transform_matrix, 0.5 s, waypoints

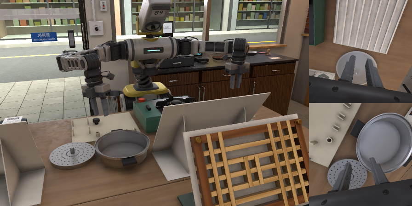R 509 -358 156, 10 10 -99, 71 69 15, 40. L 432 333 174, 0 0 -100, 1 100 0, 24. Base. Camera 1477 -443 564, -89 29 -36, 31 95 -1
right matrix: -0.697 0.710 0.104 0.509 0.717 0.689 0.103 -0.358 0.001 0.146 -0.989 0.156; gripper: 0.040
left matrix: -1.000 0.013 -0.005 0.432 0.013 1.000 0.003 0.333 0.005 0.003 -1.000 0.174; gripper: 0.024
base: 0.000 0.000 0.000

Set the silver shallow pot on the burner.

right matrix: -0.703 0.701 0.120 0.510 0.711 0.694 0.112 -0.363 -0.005 0.164 -0.986 0.120
